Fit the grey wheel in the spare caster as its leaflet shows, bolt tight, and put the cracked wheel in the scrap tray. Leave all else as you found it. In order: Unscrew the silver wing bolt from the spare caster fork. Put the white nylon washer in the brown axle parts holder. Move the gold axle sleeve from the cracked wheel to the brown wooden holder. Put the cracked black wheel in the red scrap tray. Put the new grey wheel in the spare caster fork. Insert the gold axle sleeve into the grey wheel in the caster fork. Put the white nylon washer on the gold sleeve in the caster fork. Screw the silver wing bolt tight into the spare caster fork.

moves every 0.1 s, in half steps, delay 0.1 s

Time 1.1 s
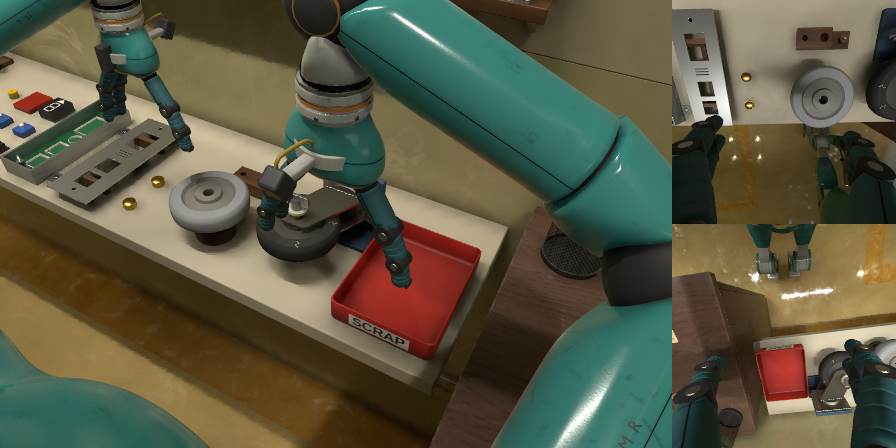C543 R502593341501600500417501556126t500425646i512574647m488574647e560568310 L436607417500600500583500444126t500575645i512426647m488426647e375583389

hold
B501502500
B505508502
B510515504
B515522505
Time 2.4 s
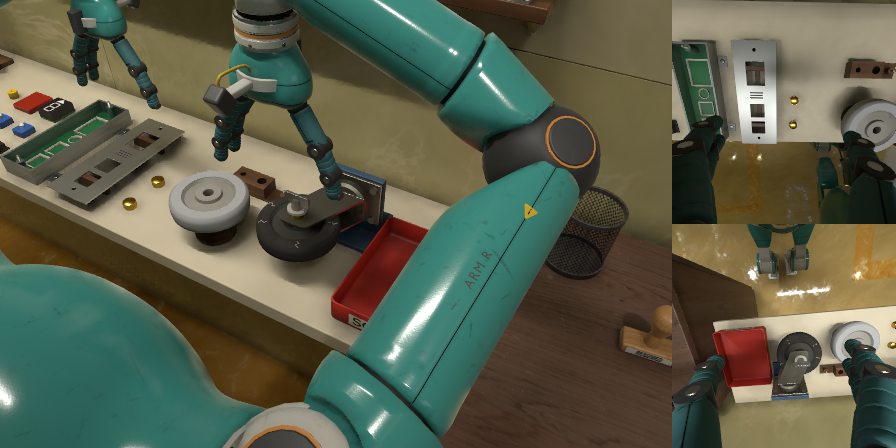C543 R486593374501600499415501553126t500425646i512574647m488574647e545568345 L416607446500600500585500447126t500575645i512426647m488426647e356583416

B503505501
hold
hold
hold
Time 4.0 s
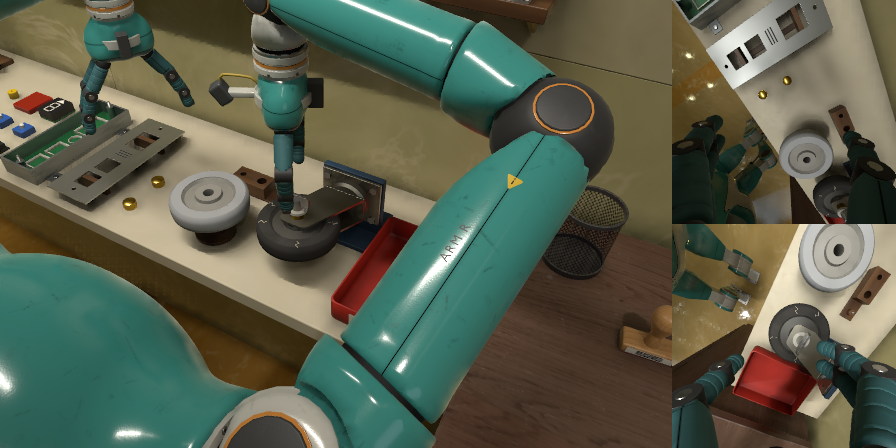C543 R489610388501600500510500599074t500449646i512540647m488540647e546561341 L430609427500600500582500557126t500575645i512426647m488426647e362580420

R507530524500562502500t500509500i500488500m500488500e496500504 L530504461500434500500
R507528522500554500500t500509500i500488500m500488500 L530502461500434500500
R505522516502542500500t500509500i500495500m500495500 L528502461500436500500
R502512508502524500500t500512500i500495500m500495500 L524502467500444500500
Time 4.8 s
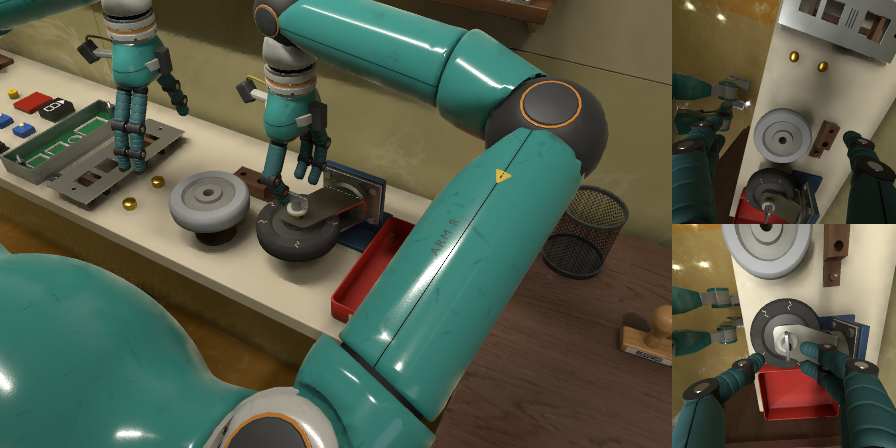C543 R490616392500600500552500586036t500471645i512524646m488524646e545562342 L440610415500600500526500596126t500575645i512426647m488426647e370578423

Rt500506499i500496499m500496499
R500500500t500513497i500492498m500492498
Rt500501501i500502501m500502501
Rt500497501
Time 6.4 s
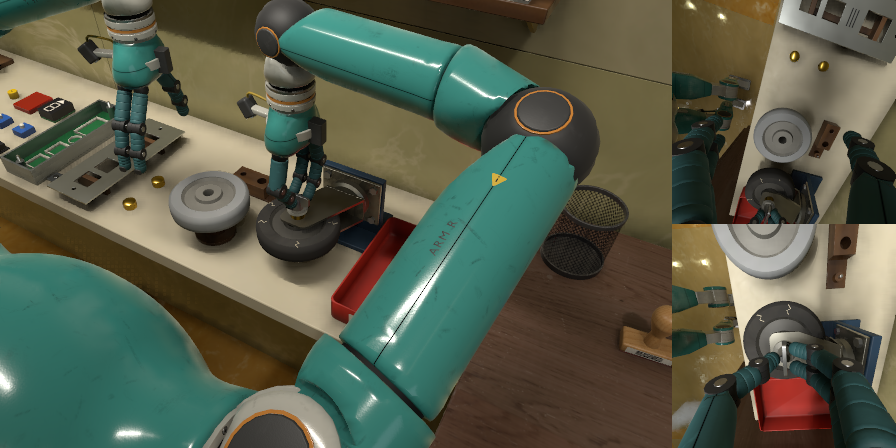C543 R490622394500600500550500587009t500487645i512513647m488513647e545565344 L439610415500600500527500596126t500575645i512426647m488426647e370578423

Rt500518491i500486494m500486494
Rt500518491i500487494m500487494
R500500500500474500500i500487494m500487494
R500500500500430500500t500514493
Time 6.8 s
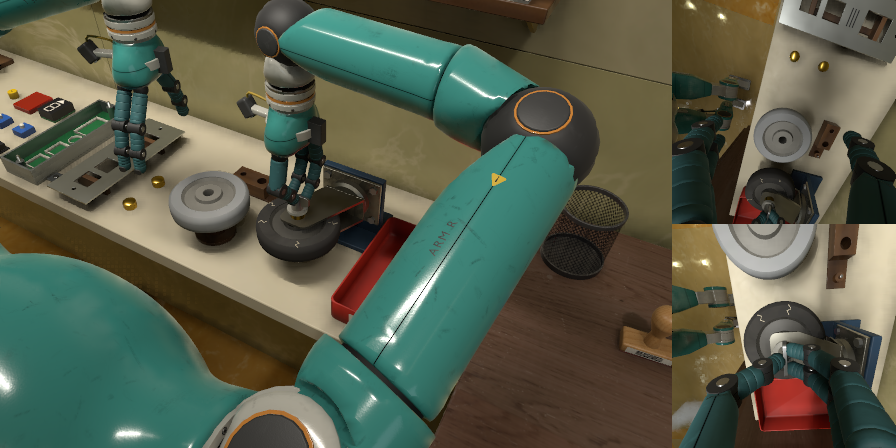C543 R490622394500600500543500590000t500493643i512510645m488509645e545566344 L439610415500600500527500596126t500575645i512426647m488426647e370578423

R500500500500400500500i500486494m500486494e504518506
R500500502500390498500t500515492i500485493
R500500502502388498500t500516492m500486493
R500500502502388500500e504516504
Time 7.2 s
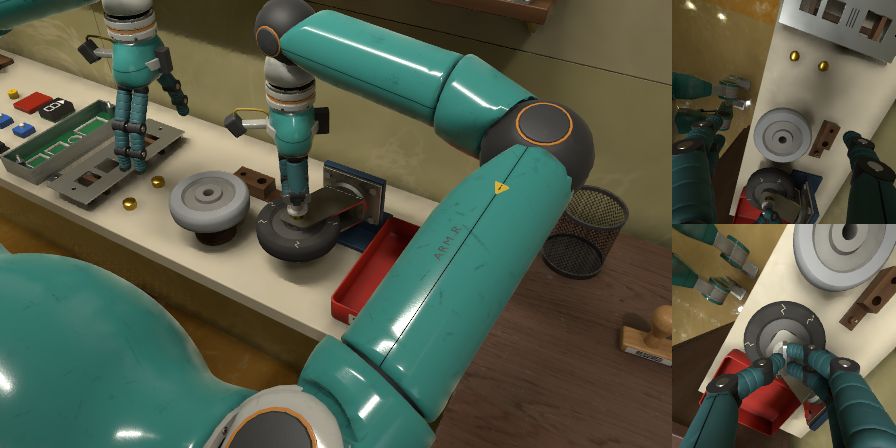C543 R490622393500600500468500595000t500493643i512509645m488509645e546570346 L439610415500600500527500596126t500575645i512426647m488426647e370578423

R500502502500388500500t500509496i500492497m500492497
R498502502500388500500t500500499i500500501m500501500
R498502502500414500500t500499500i500502500m500502500
R498502502500458500500t500498500i500503500m500503500
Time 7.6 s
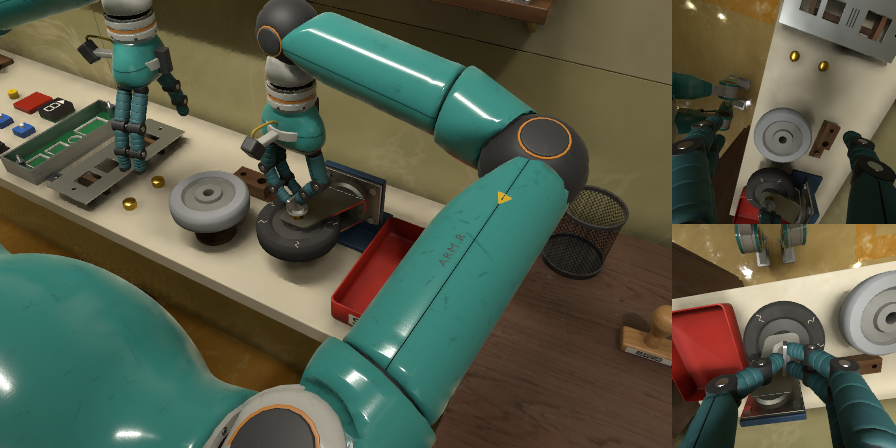C543 R490622394500600500412500547002t500491643i512511646m488509645e547574347 L440610415500600500527500596126t500575645i512426647m488426647e370578423

Rt500497500i500503499m500505500
R500502500500498500500t500491501i500508500m500509501
R500502500t500484501i500512500m500513501 L500500500
Rt500482502i500511501m500511501
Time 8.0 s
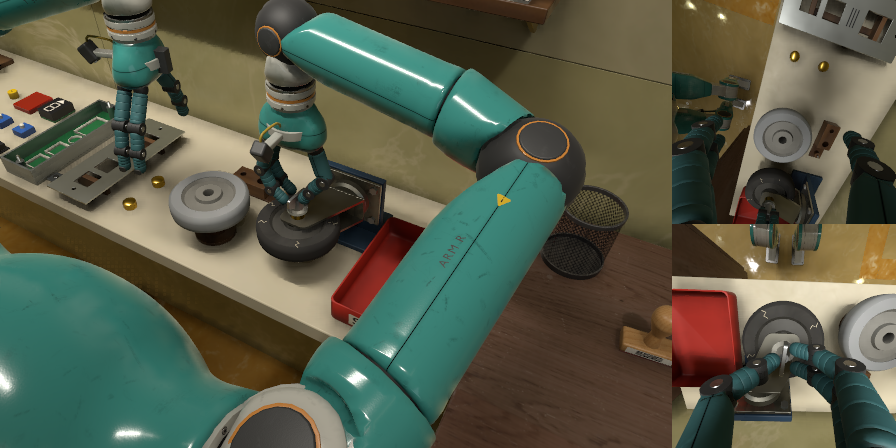C543 R490622394500600500409500542019t500482644i512518646m488518646e547574347 L439610415500600500527500596126t500575645i512426647m488426647e370578423

Rt500491501
hold
R497500510t500501500m500502500
R493498528502502500500
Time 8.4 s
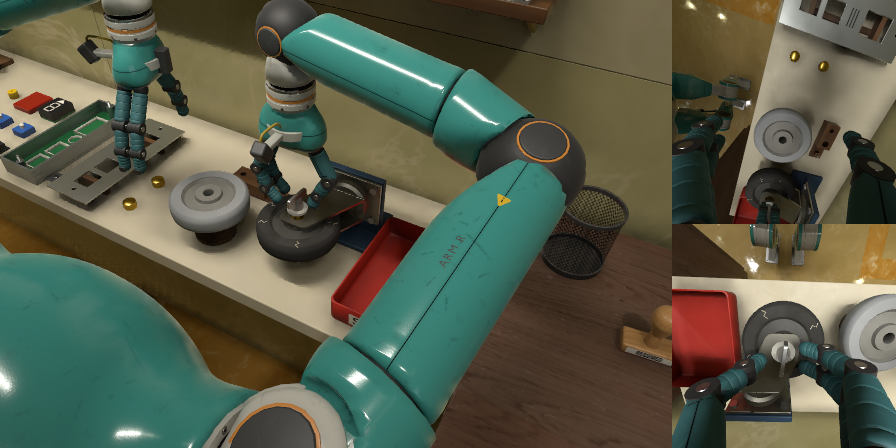C543 R489622394500600500409500542035t500473645i512525647m488524647e546575347 L439610415500600500527500596126t500575645i512426647m488426647e370578423

R484496535t500501500
R474498533e467494522
R467498520e467492520
R460498504e471492517
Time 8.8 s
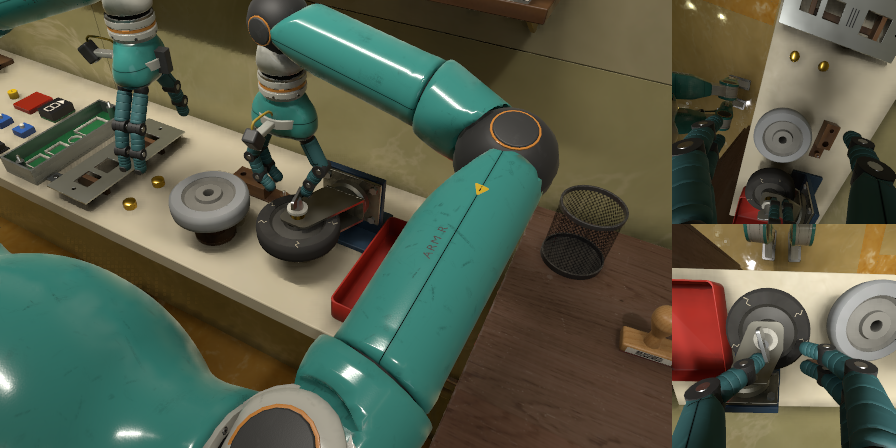C543 R485622401500600500410500543037t500471646i512525647m488525647e540574352 L440610415500600500527500596126t500575645i512426647m488426647e370578423

R461500486t500504500 Le496496498
R467500470t500505499
R482500461t500505499
R502500458
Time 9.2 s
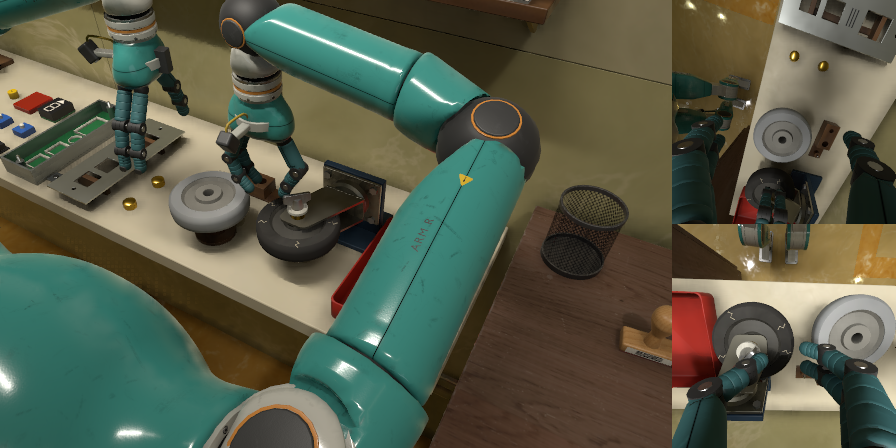C543 R479622396500600501409500542032t500476645i512525647m488525647e539573352 L439610415500600500527500596126t500575645i512426647m488426647e370578423

R522500465
R535500476t500498501
R540500492t500497501
R540500510t500495501
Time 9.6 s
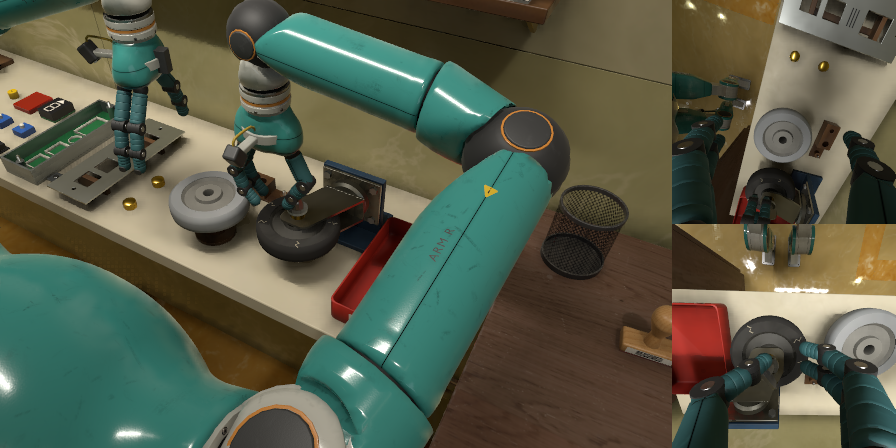C543 R484621391500600501409500542030t500478645i512525647m488525647e545573348 L439610415500600500527500596126t500575645i512426647m488426647e370578423

R531500528t500495501
R516500539t500494501
R498500540
R480500537e469492520
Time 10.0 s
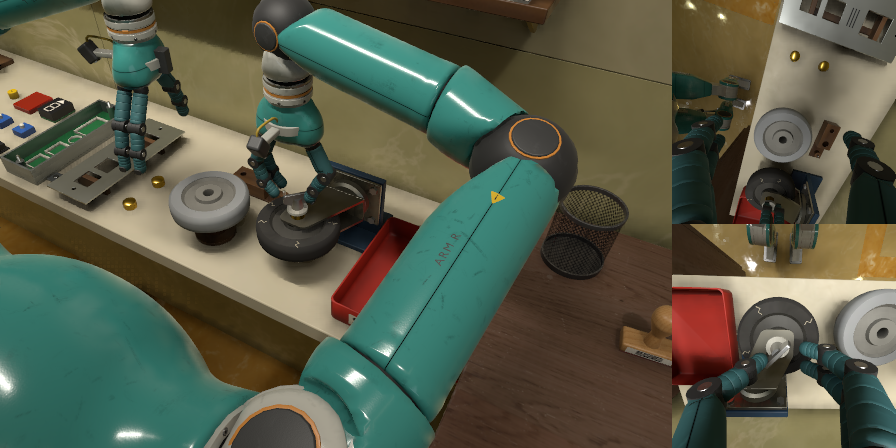C543 R488621398500600500410500543037t500471646i512525647m488525647e544574349 L440610415500600500527500596126t500575645i512426647m488426647e370578423

R467500524
R460500508t500503500
R460500490
R465500474t500506499
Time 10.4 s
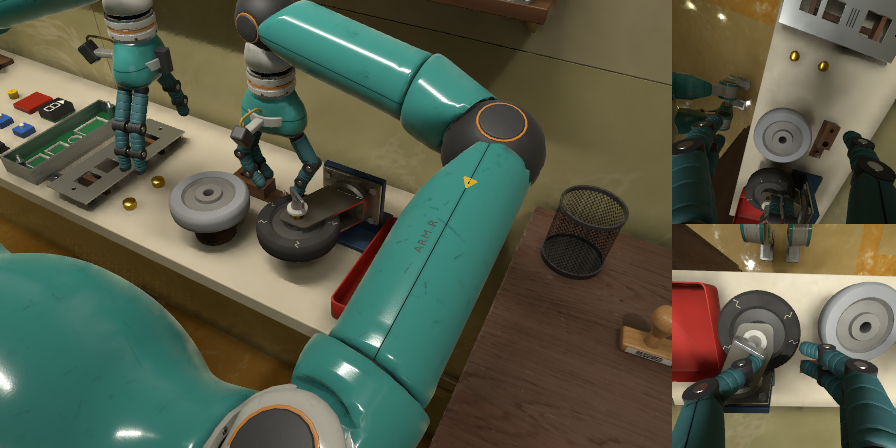C543 R482621401500600501410500543039t500469646i512525647m488525647e538573353 L440610415500600500527500596126t500575645i512426647m488426647e370577423

R478500459t500506499
R496498454t500505499
R518500461
R533500474t500499500
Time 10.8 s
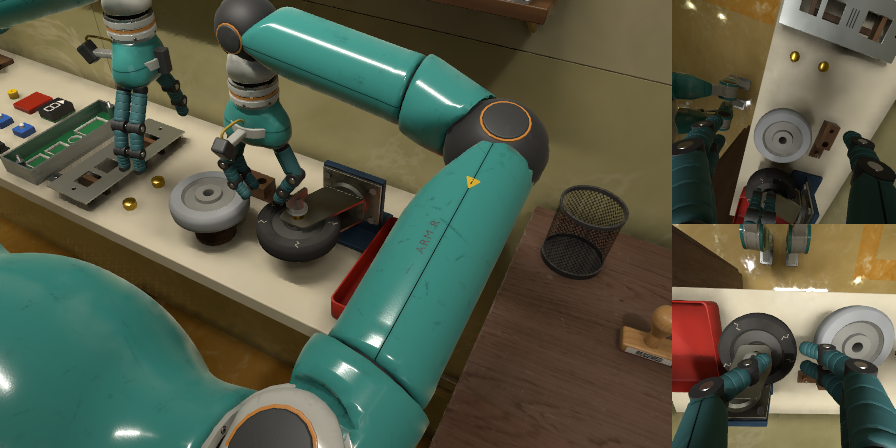C543 R480621393500600501409500542030t500478645i512525647m488525647e541573350 L439610415500600500527500596126t500575645i512426647m488426647e370577423

R541500490t500497501
R540500508t500495501
R533502524
R520500537t500494501
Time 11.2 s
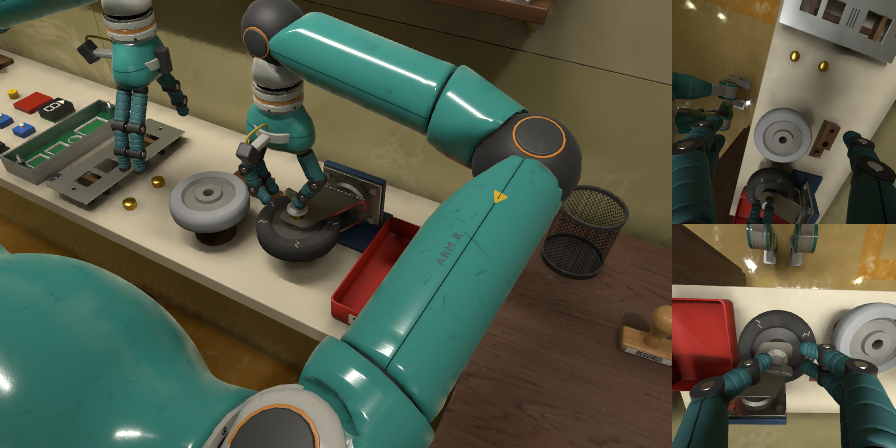C543 R488621393500600501410500543032t500476645i512525647m488525647e546574347 L439610415500600500527500596126t500575645i512426647m488426647e370577423

R502500542t500495501
R482500539e469492520
R469500526
R459498510t500502500
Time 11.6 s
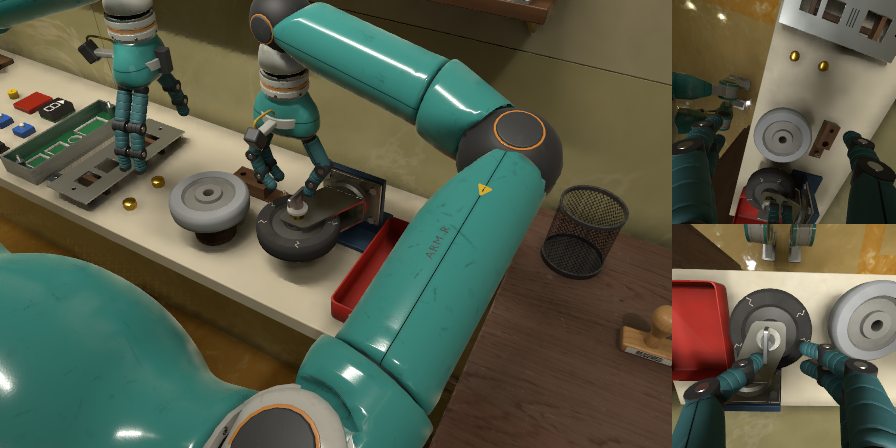C543 R486621401500600500410500543039t500469646i512525647m488525647e541573351 L440610415500600500527500596126t500575645i512426647m488426647e370577423

R460500492t500504500
R465498476t500506499
R476500463t500507499
R492500454t500505499
